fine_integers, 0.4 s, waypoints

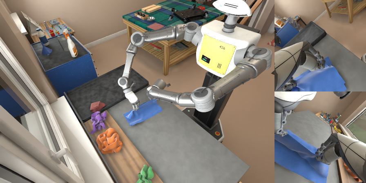R 629 -222 79, 1 14 -99, 8 99 14, 0, tips 17 41 134, 26 54 136, 6 52 135, -11 51 131. L 462 -215 88, 1 9 -100, 8 99 9, 0, tips 17 -42 135, 27 -56 136, 6 -56 136, -12 -52 131. Base. Camera 1027 448 1061, -37 -59 -72, -81 59 -7
62894,-22204,7918,1270,31273,2149,0,1699,4115,13418,2621,5361,13559,551,5226,13509,-1111,5117,13113,46212,-21497,8784,1288,31286,1467,0,1709,-4241,13528,2697,-5553,13597,624,-5558,13564,-1158,-5223,13132,0,0,0

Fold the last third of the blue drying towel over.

62830,-23812,5825,1246,31157,3165,0,1892,6270,12612,2127,3945,13009,592,4706,13175,-1112,5090,13085,45931,-23204,6514,1207,31190,2421,0,2006,-6820,12523,2145,-3985,12896,584,-4833,13201,-1152,-5133,13092,-1,-5,2
